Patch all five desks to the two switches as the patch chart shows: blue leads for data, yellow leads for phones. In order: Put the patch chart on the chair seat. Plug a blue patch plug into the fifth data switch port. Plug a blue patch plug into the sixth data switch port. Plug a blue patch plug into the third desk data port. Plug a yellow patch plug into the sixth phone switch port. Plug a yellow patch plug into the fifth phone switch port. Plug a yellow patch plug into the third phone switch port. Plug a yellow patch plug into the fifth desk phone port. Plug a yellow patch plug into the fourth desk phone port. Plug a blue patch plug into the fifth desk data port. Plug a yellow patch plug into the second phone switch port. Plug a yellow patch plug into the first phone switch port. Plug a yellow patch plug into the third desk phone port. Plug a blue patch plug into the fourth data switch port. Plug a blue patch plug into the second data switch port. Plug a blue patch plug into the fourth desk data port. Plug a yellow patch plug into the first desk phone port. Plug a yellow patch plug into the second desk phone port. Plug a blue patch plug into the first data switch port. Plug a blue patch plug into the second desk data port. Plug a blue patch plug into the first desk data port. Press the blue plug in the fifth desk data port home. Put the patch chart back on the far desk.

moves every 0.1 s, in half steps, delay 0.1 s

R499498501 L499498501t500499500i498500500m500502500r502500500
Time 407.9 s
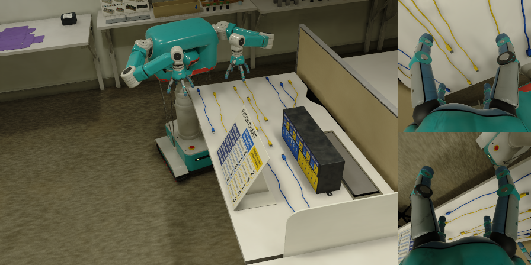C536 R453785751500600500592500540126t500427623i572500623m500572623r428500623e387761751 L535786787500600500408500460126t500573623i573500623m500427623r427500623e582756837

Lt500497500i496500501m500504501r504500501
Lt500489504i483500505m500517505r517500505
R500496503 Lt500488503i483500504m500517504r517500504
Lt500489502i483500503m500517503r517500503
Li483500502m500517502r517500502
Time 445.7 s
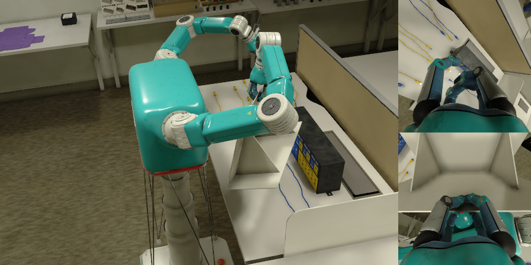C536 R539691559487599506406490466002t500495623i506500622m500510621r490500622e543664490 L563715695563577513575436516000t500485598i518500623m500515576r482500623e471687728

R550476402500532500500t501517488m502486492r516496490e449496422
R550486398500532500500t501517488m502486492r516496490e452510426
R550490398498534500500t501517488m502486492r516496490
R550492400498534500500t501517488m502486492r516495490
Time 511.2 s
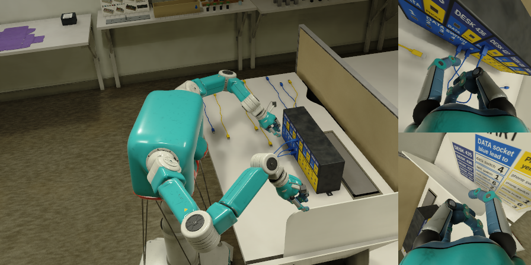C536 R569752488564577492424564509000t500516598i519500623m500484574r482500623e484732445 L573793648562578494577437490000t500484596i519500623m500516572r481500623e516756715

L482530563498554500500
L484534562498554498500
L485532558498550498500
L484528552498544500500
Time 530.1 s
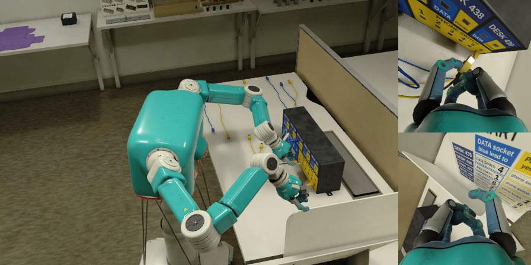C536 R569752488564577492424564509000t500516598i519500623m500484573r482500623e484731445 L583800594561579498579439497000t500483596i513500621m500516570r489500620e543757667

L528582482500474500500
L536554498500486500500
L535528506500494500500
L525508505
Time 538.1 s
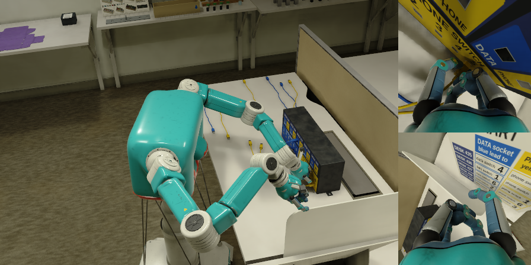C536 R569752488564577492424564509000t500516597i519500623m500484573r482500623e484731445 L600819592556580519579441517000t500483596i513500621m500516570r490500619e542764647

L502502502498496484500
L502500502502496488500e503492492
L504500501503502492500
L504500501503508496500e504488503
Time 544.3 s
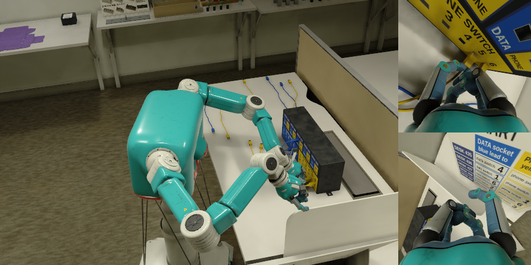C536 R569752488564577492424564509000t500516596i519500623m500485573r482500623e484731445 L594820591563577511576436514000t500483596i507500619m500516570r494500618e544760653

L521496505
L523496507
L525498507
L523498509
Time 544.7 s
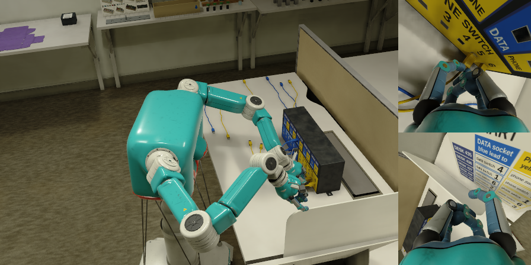C536 R569751488564576492424564509000t500516597i519500623m500484573r482500623e484731445 L595819591562577511576437514000t500483596i507500619m500516570r494500618e544760653

hold
hold
L505498505
L495498505
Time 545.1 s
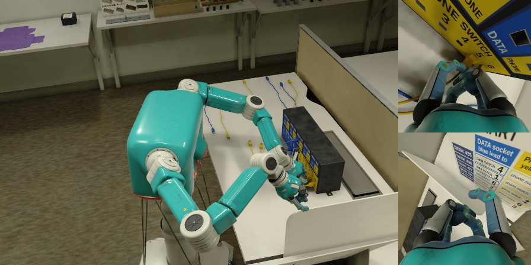C536 R569752488564577492424564509000t500516597i519500623m500484572r482500623e484731445 L595819591563577511576436514000t500483596i507500618m500516570r494500618e544760653

L492500503
L492500503
hold
hold
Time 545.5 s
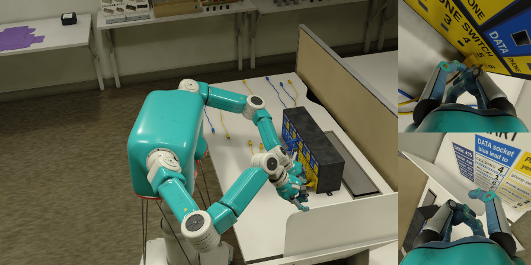C536 R569752488564577492424564509000t500516597i519500623m500485573r482500623e484731445 L595819591563577512575436514000t500483596i506500619m500516570r494500618e544760653

L496498500i501500499r500500499
Li507500500r493500500
hold
Li507500500r493500500
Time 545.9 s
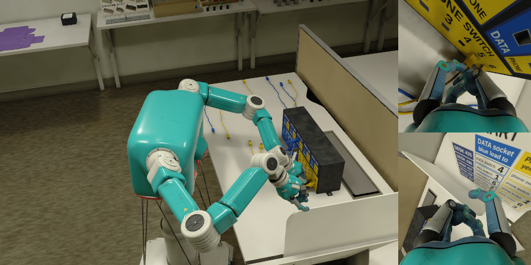C536 R569752488564577492424564509000t500516597i519500623m500484573r482500623e484731445 L595820592563577512575436514000t500483596i510500618m500516570r490500618e544760653

Li510500502r490500502
Li507500503r493500503
Li504500503r497500503
Li500500503r500500503
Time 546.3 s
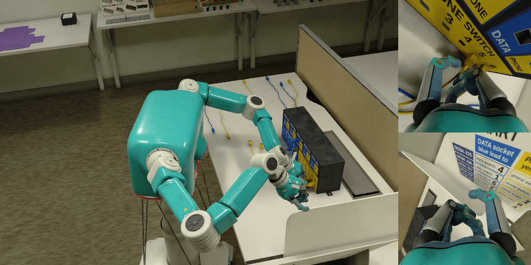C536 R569752488564577492424564509000t500516596i519500623m500485573r482500623e484731445 L595820592563577512575436514000t500483596i518500620m500516570r482500620e544760653

Lt500494489i500500502r500500502
hold
Lr500500501
hold
L494494499i499500500
L477484497
L457466493e505484507
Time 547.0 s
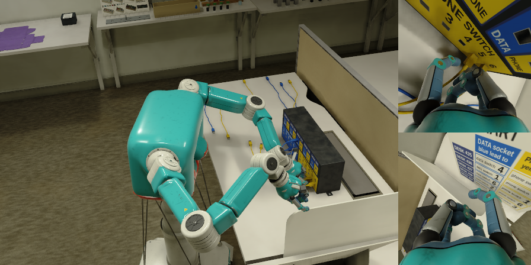C536 R569752488564577492424564509000t500516597i519500623m500484572r482500623e484731445 L594819591563577512575436514000t500483596i519500623m500516570r481500623e544760654

Rm500499505 L438438492500504500500e509468511
L431416498500508500500
L449408528500520500500
L472414566500530500500
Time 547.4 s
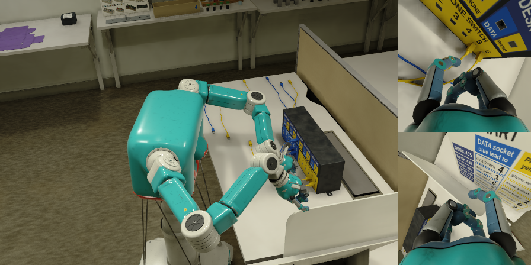C536 R569752488564577492424564509000t500516596i519500623m500485573r482500623e484731445 L583808590564577509576436512000t500483596i518500623m500516570r481500623e545754656

L482438599502528500500
L480468617502524502500
L479486624500520502500e449464639
L481490623500518500500
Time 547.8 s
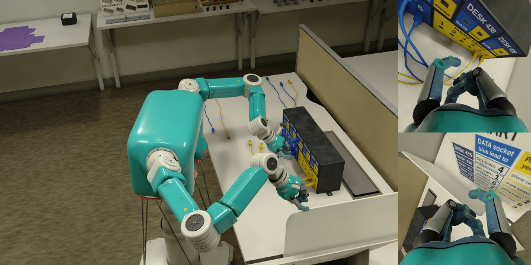C536 R569752488564577492424564509000t500516597i519500623m500484573r482500623e484731445 L577795609564577497577436496000t500483596i518500623m500516569r481500623e542745682

L481492623500516500500
L481494623500516500500
L484494627500516500500e389444609
L484490627500516500500
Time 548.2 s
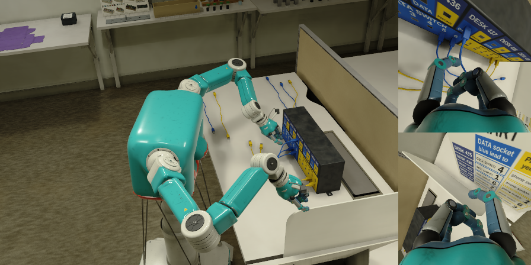C536 R569752488564577492424564509000t500516597i519500623m500484572r482500623e484731445 L573794636563577488575436486000t500483596i518500623m500516570r481500623e524737711

L482490627500516500500
L482492627500516500500
L482494629500516500500
L481496623500516500500
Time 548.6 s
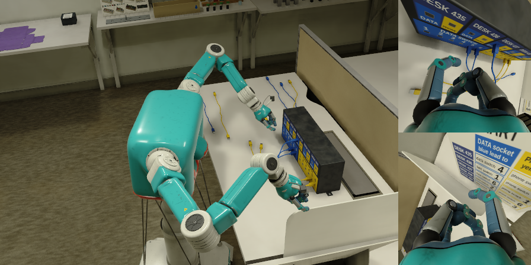C536 R569752488564577492424564509000t500516597i519500623m500484573r482500623e484731445 L570793663561577481573436477000t500483596i518500623m500516570r482500623e498723727

L485498605500514500500
L490498584500512500500
L491502574500510500500
L491506570500510500500
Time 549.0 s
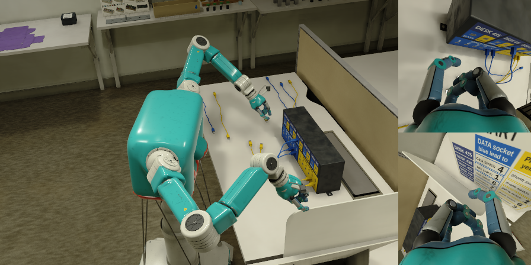C536 R569752488564577492424564509000t500516597i519500623m500484572r482500623e484731445 L567793686559577475571436470000t500483596i518500623m500516569r482500623e481714729

L490510566500508500500
L492512562500508500500
L490516562500508500500
L490520566500508500500
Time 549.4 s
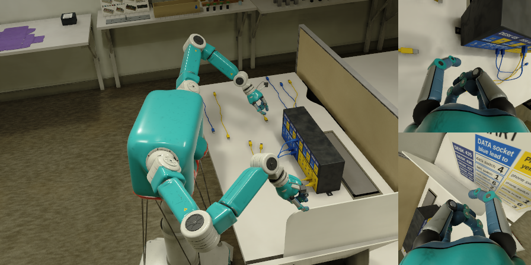C536 R569752488564577492424564509000t500516596i519500623m500485573r482500623e484731445 L565796701557577471569436466000t500483596i518500623m500516570r482500623e477712729

L491524572500508500500
L489528576500510500500
L487540588500510500500
L486554598500510498500
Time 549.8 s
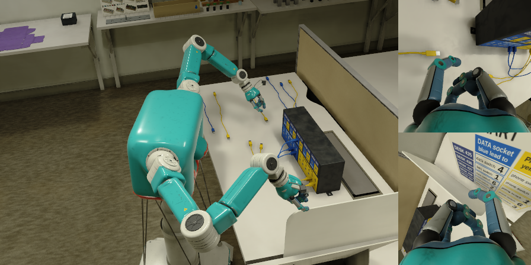C536 R569752488564577492424564509000t500516597i519500623m500484573r482500623e484731445 L563802716555577468567436462000t500483596i518500623m500516569r482500623e478714730

L493556588502508498500
L500552564502506498500e552538498
L506546530
L510534503
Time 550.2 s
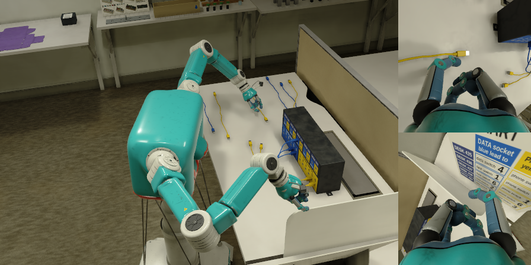C536 R569752488564577492424564509000t500516597i519500623m500484572r482500623e484731445 L561814734553577464564436458000t500483596i518500623m500516570r482500623e487721730

L503520496
L502504498500500500500
hold
hold
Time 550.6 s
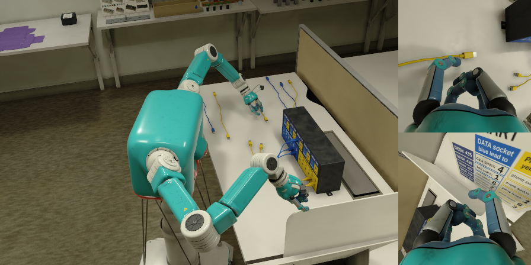C536 R569752488564577492424564509000t500516597i519500623m500484573r482500623e484731445 L563820735554576464564436457000t500483596i518500623m500516569r482500623e492725729

Li509500500r492500500
hold
Li509500500r492500500
Lr495500500
